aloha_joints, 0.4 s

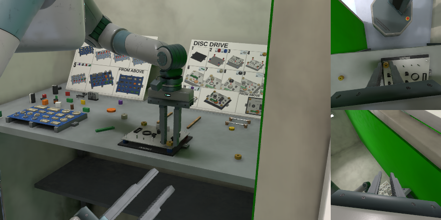R joints -39 37 -36 99 23 74 -148, 221 -215 169, 81 36 46, 59 -43 -69, 30. L joints 34 49 -70 119 48 -86 115, 412 247 42, 0 0 -100, -76 65 0, 28. Torso joints 928. Base. Camera 23 -802 512, 32 89 -31, 94 -33 1
[0.599, 0.851, -1.221, 2.085, 0.839, -1.501, 2.006, 0.22, -0.688, 0.643, -0.630, 1.731, 0.409, 1.292, -2.590, 0.24, 0.928, 0.000, 0.000, 0.000]

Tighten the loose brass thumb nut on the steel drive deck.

[0.660, 0.861, -1.302, 2.079, 0.857, -1.463, 1.698, 0.00, -0.688, 0.643, -0.630, 1.731, 0.409, 1.292, -2.590, 0.24, 0.928, 0.000, 0.000, 0.000]
